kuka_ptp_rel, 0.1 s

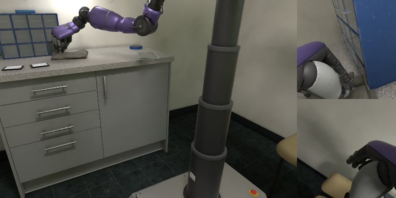R joints 69 5 -66 109 34 -114 77, 660 78 1328, 0 0 -100, 100 0 0, 168, tips 26 -18 216, 37 182 218, 7 183 219, -22 184 213, -49 181 180. L joints -9 21 127 79 -33 -60 68, -510 1067 959, -14 37 -92, 99 3 -14, 0, tips 27 -72 215, 28 -98 217, 12 -79 110, -17 -75 98, -39 -73 89. Torso joints 759. Camera -663 -636 1231, 43 82 -39, 89 -46 0

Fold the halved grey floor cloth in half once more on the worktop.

L: PTP_REL {A1 -0.27, A2 -0.06, A3 0.22, A4 -0.06, A5 0.30, A6 0.05, A7 -0.20}
